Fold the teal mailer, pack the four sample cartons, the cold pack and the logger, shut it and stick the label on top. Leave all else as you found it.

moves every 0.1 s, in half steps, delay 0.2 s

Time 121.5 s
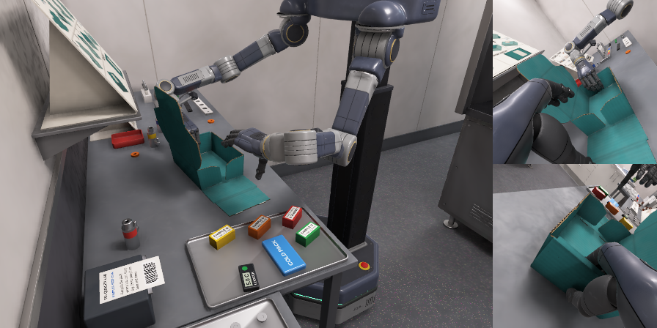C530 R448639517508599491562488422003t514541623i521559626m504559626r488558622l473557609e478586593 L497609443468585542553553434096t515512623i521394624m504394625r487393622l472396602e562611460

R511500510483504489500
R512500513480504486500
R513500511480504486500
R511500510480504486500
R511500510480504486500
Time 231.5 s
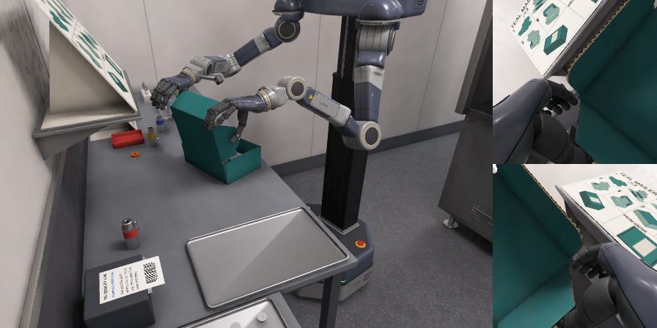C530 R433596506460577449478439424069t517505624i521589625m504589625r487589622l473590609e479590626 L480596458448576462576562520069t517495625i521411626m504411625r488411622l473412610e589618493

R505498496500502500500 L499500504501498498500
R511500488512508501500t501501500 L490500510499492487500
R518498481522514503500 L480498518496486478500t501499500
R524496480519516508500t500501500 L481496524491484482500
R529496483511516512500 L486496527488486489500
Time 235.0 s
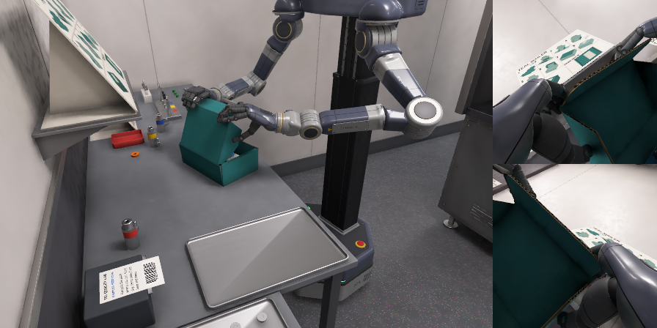C530 R454602511452540422506412452064t513507624i521587625m504585625r487579622l472581609e506613634 L486602477413550493550586493066t514493624i521412626m504412625r488411622l473411609e619592465

R522522527502492497500 L527522528500502500500i500499500e518496502
R516524526502494497500 L524522521e515500506
R514524522501494496500 L521520519t503500500i500501500
R515522520 L518520517t502499500
R514522519501496498500 L517522514t502498500
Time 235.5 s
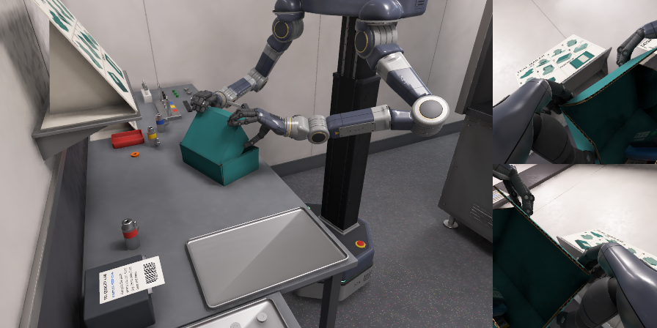C530 R460608518459542419506412452064t513507624i521586625m504585625r487579622l472581609e509611642 L492608483413549494550587493073t514498624i521410626m504411625r488411622l473411609e624593467

R510514514501496498500 L512516511
Ri500498500 Lt502498500
L502500501t502498500
L502498501
Lt501498500
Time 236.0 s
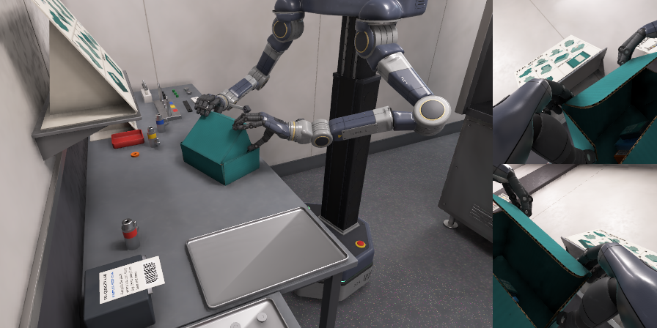C530 R462611520461543418506413452064t514507624i521586625m504585625r487579622l472581609e510610645 L495612485413549494550586493070t516497624i521411625m504411625r488411622l473411609e626593468

R504486515506506492500t501500500r500501500l500502500 L505502506
R508470535512512479500t501502500i501500500r500506500l500506500 L511506512t501498500
R517460543514516473500t501504500i500498500m500499500l500505500 L511506512
R526462537516516472500t501509500i500496500m500497500r500501500l500501500 L506502509
R532466527516516472500t500501500i500499500m500499500r500499500 Li500503501
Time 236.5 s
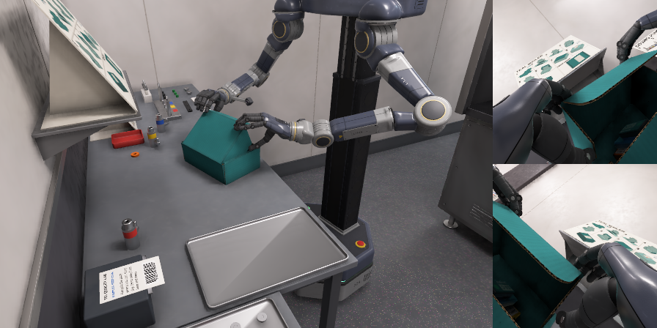C530 R464607526461553425490417446062t515508624i521585625m504585625r487584622l472586609e511607652 L496613486413549494550587493070t516495624i521409625m504411625r488411622l472411609e627594469

R534468521516516472500t500504500i500498500m500499500r500495500l500496500 Lt500500501
R533472501516516472500t501512499i500493500m500496500
R534480475516516472500t500504500i500495500m500495500r500496500l500497500e460520441 Li500504500
R535486456516516472500t500506500i500496500m500497500
R536490447518516474500t499496500i500501500m500498500 Lt500500499
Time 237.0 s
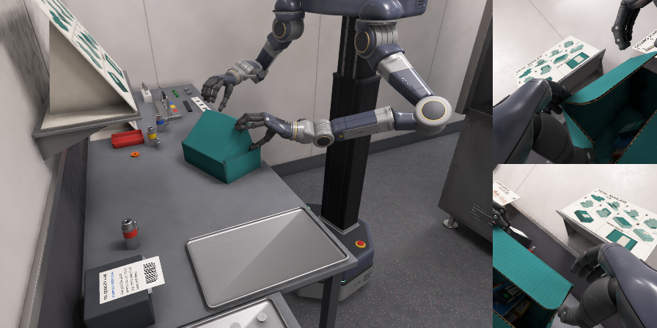C530 R473600528469574440461433437044t516519624i521577625m504580625r487580622l472581609e506606649 L496613487413549494550587493070t516495625i521410625m504411625r488411622l472410609e627594469

R541500443514512480500i500501500
R541512443505508489500t500497500 Lt499500499
R525528457499504497500 Li500504501
R505538475496500502500e522516493 Lt500498500i500503500m500502500r500501500l500501500
R495534489493500507500e530514513 L506482487498504489500t500494500i500504500m500501500r500506500l500504500
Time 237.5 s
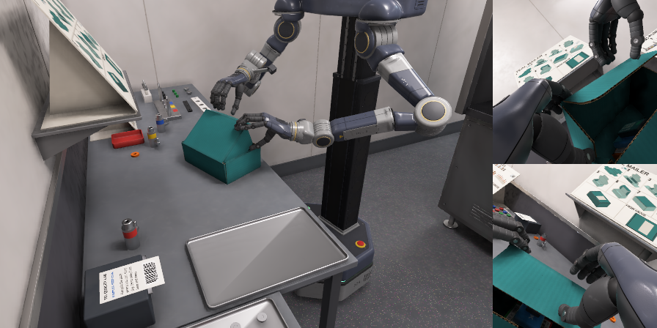C530 R482602514476583450445446436047t515516624i521578625m504578625r487579622l473581609e501613625 L496613486413549494550587493069t515495624i521410625m504411625r488411622l472410609e627594469

R497520498492500509500e535516517 L511456466495508475500t500488500i500505500m500503500l500504500
R500510500494500505500 L502444458494508467500t501479499i500510500m500506500r500506500l499502499
Ri500499500 L486448464494510467500t500499500i500501500m500501500r500501500
R500502500499500502500 L468466473494512467500t500498500i500507500m500507500r500508500l499501498
L450484478493510464500t499498501i500507500m500512500r500512500l500508499
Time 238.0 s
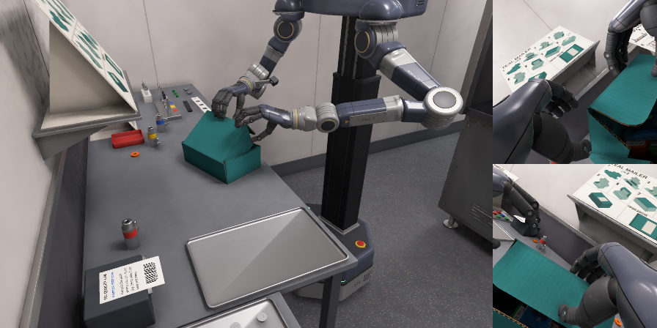C530 R482607512472579446448440439048t515515624i521579625m504578625r487579622l473581609e507616627 L497603478426567497567573486046t516479624i521420626m504416625r488417622l473417610e628586464

Rt500501500 L435500482493508464500t500490500i500512500r500512500l500511500
Ri500498500 L424510487492508465500t500490500i500512500m500512500r500513499l500512500
L420518493494508467500t500490500i500513500m500512500r500513500l500512500
Rm500499500 L419522498494508467500t500496500i500508500m500506500r500507500l500506500
Rt500502500 L421532506491508467500t500497500i500506500m500506500r500505500l500505500
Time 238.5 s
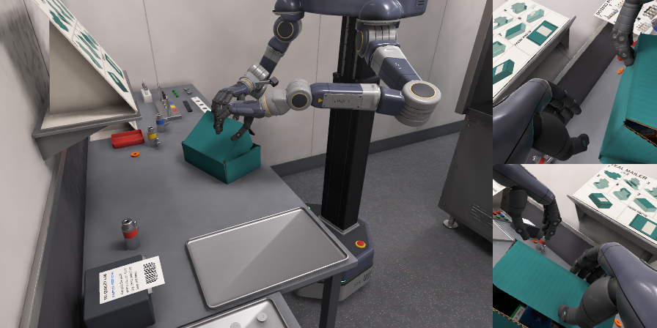C530 R481607512471579446448440439049t515515624i521578625m504578625r487579622l473581609e507616627 L479605473453588498586545475025t515473624i521433626m504432626r488435622l472431609e601576454

L422544514491508467500t500497500i500506500m500505500r500506500l500505500
L433554520493508471500t500496500i500506500m500505500l500505500
Ri499498500 L448558523496506478500t500496500i500507500m500506500r500506500l500505500
L469560520497504486500t500495500i500507500m500506500r500506499l500505500e445508528
Rt500502500 L490558518t500495500i500506500m500506500l500505500e471514517
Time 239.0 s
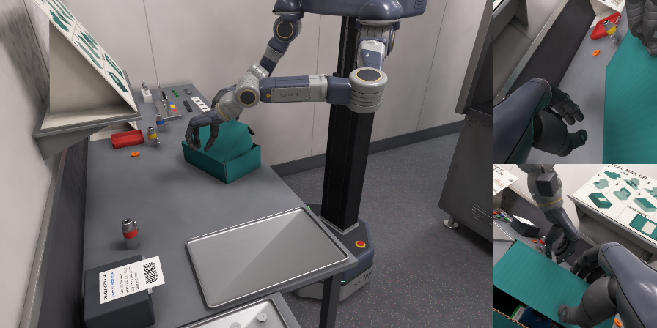C530 R481607512471579446448440439048t515515624i521578625m504578625r487579622l473581609e507616627 L460618477481598496593517466010t515467624i521443626m504441626r488444622l472439609e570569459

L502540511498500499500t500495500m500506500r500503500l501506500e492516509
Rm499498500 L504516505t500495500m500505500l501505500
Lt500495500
Li500502499m500501499
Ri501498500 Lt501489496i500507497m500503498
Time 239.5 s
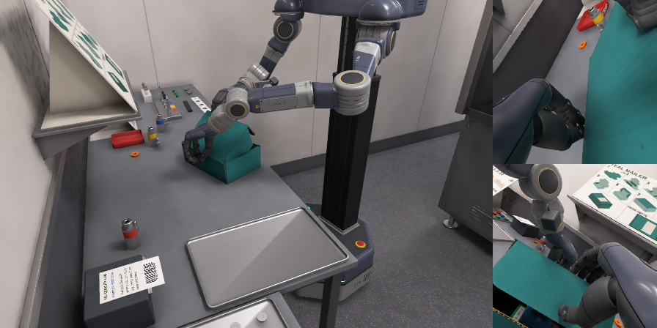C530 R481607512471579446448440439047t515516625i520578626m503578625r487579622l473581609e507616627 L459627479484599495593514465000t515461625i521449626m504449626r488449622l473447609e567572461

Lt502482492i499511495m500505497
Rm501499500 Lt504467482i498519491m501509496
R501502503497500501500 L503498502m501508496
R499510504489498509500t499501500i500498499 L507498507499498502500
R497520505481498516500 L512498511
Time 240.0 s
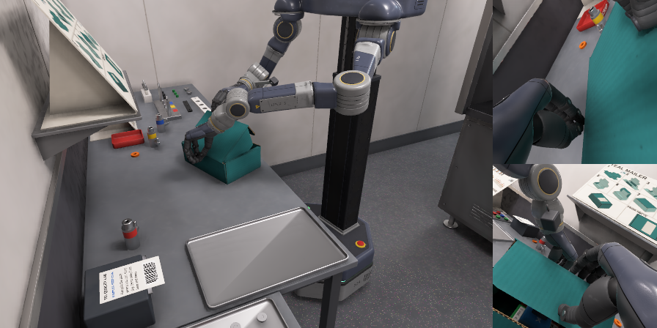C530 R481607512471579445448439440047t516516625i521578626m504578626r487579622l473581609e508617628 L459627480483599495593514465000t514454622i521449626m504451624r488449622l473447609e567572461

R489520495478498519500 L509498508
R485518487479498517500
R491512489488498511500t499500499
R496504495i500501501m500501500
hold
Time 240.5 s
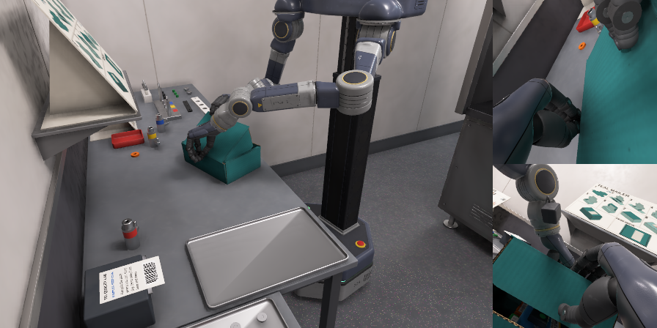C530 R478611510462564433459424450045t515516624i521576625m504577626r487579622l473581609e524622631 L460627481483598495593514466000t514453622i521449626m504451624r488449622l473447609e569572460

hold
R497512505507500493500
R492524509517500485500t499500501
R497522512521500483500 Lt505476487i498518491m501507496
R507516515522500481500 Lt504484492i498514494m501505498
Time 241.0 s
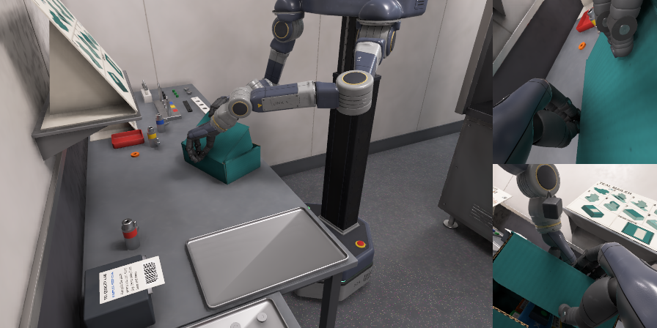C530 R477614511466570437455429446049t515515624i521579626m504579626r487578622l473581609e518620632 L460627481483598495593514466000t514453622i521449626m504451624r488449622l473447609e569572460

R511510515522500481500i499498499
R511504512521500483500m500498499 Lt504480490i499516493m500505497
R510500507514500490500t501505499r500495500l500495500 Lt504476488i500518492m500507496
Rt501508499i500496500m500497499 Lt505474486i499520491
Rt501500500i500499501m500498500r500501500l500501500 Lt505473484i498520490m501508495
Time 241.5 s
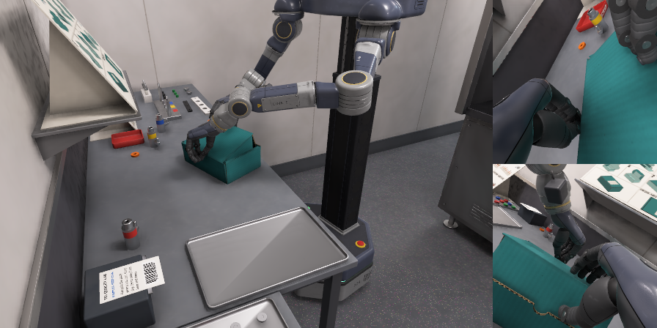C530 R480616514478585452446448434048t514516625i521578625m504580625r487578622l473580609e504614631 L460627481483598495593514466000t514454622i521448626m504451624r488449622l473447609e569572460

Rm500498500 Li499521490m501507496
R503502502501500498500t500496500m500498500r501502499 L504492498t505473485
R505502506511502491500t500498500 L511460484m500508496
R509504508522502481500t500497500i501500500m500498500r500501500l500502500 L523428467499502497500i497519491
R510502507525500478500i501501499e441466469 L544424457499508497500t505474485e536466476
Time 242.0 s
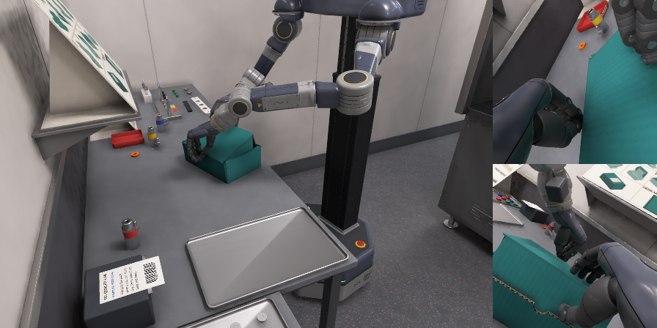C530 R480617515480587455444453432049t515516624i521579626m504580625r488579621l473581609e502613630 L461623479483598495593514466000t515452622i522449626m505451624r488449622l473447609e570570459

R508504506525500478500m499498500r500502500l500502500e443464466 L562434455499512497500t504477487i497518491m500507496e550472474
R505510503526500479500i500502500r500501500e453466463 L566444450499510497500t504477488
R503516502524500480500e463472465 L561452447500502500500t504476487i498519491
R502524501519502484500m500497499e480484476 L547470438500488507500t503484492i498513494m500503497r500498500l499498500
R502528501512500489500e493494485 L536486430503476514500t502498499i499503498m499498500r500496500l500496500
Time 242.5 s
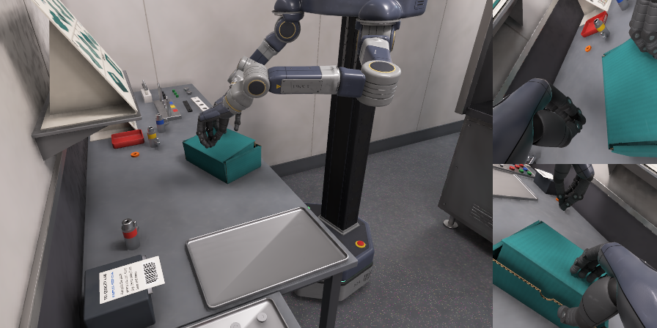C530 R482620517499597477437482425053t515514624i522581626m503581626r488581622l473583609e489604621 L476606466484599495591513460000t514452622i522449626m505451625r488449622l473447609e584563453

R502518501506500495500m501497499e498498496 L531492427504470515500t501514502i500493499m499490500r500493499l500494500
R501500503 L528492427504470515500t500511503i500496500m500494501r500496500
R497468508 L528492427503470517500t500517502i500489500m500487501r500492500l501493500
R492438512500498500500t500502500i500497500m500497501r500498500l500498500 L527492426503468517500t500506501i499495501m500495501r500496500l500495500
R483442518499488502500t500505500m500500501 L528492427503468517500t500510500i499490500m500490500r500491500l500490500e541512504
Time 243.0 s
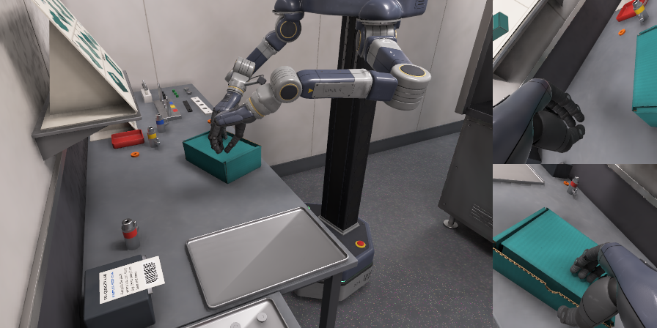C530 R482620517504599483436490424051t515514624i521581626m504578624r488581622l473583609e487602619 L484603445472596492595527486007t515464624i522442626m504442625r488442622l473440609e600567451

R477464523501478503500t500503500m500498501r500497500l500497500 L530492428503468517500t500503500i499498500m500498500r500496500l499495500e538510504
R471482528502470501500t500506500i499497500m500498500r500497500l500497500 L527492429502468518500t500509500i500492500m500492500r500491500l500491500e533514505
R468490529502466501500t501513498i499492499m500495499r500494500l500495500 L527492429502470518500t500503500i500498500m500498500r500497500l500497500e527514506
R468492529501466503500t500501500i500498500m500499500 L527492429501470516500t500509500i500492500m500491500r500491500l500492500
R468492529501466503500t501509498i500493499m500496499r500494500l500494500 L528492427501468516500t500502500i500498500m500498500r500498500l500498500
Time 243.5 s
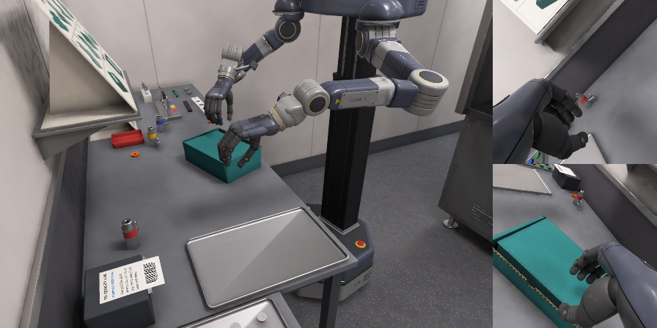C530 R475611523506599486454490412040t515521624i521575626m504575625r488576622l473578609e482596626 L491601423459590485589543516028t515475624i521432626m504432625r488431621l473429609e611571453

R468492529503466502500t499499501i500497500m500497500r500497500l500497500 L528494427503468517500t500508500i500492500m500492500r500492500l500492500
R470494530503466502500t500503500m500499500r500496500l500495500e488474521 L528492427503468517500t500502500i500497500m500498500r500498500l500498500
R470494530501466503500t501513497i500493498m500497499r500497500l500496500 L527492429503470517500t500508500i500492500m500492500r500492500l500492500
R468492529501466503500t500503500i500496500m500496500r500495500l500495500 L525494435501472516500
R469492527503464502500r500496500l500496500 L517494461500482510500
